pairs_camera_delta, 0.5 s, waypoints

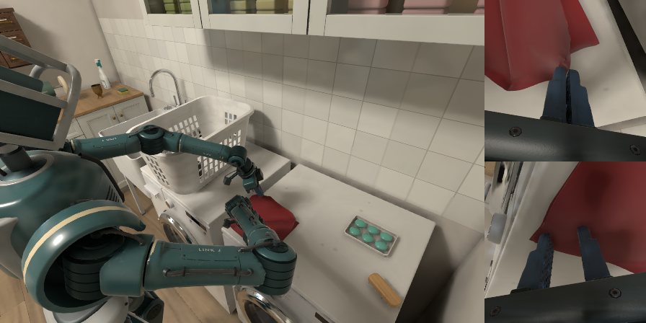R 79 295 862, 46 73 50, 5 -59 81, 28. L 73 125 971, 42 68 60, 0 -66 75, 2. Camera 1614, -7 -81 -58

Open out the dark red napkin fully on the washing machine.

R: position x=+0 y=+0 z=+0 grip=-1 | L: position x=+0 y=+0 z=+0 grip=+3
